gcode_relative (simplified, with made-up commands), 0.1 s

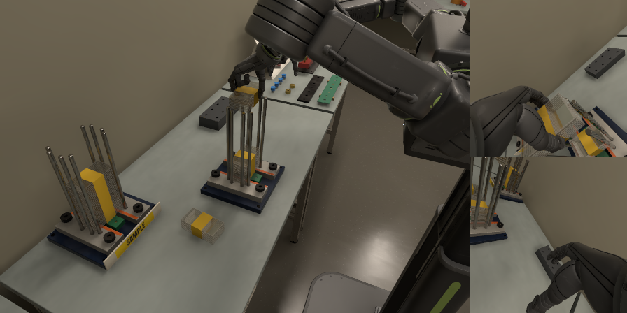R 503 -309 245, 0 0 -100, 92 40 0, 77, tips 13 -6 105, 20 84 105, 6 83 105, -9 34 55, -18 33 50. L 504 12 313, 0 0 -100, -100 0 0, 50, tips 12 -7 105, 20 -69 105, 5 -69 105, -8 -36 47, -18 -35 43. Base. Camera 215 734 691, 33 -72 -61, -91 -42 1

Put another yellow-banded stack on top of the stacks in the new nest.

T1 G91 G1 X0.0 Y0.0 Z0.0 A0.0 B0.0 C0.0 S76.7
T2 G91 G1 X-0.2 Y0.7 Z-3.2 A0.0 B0.0 C0.0 S34.6
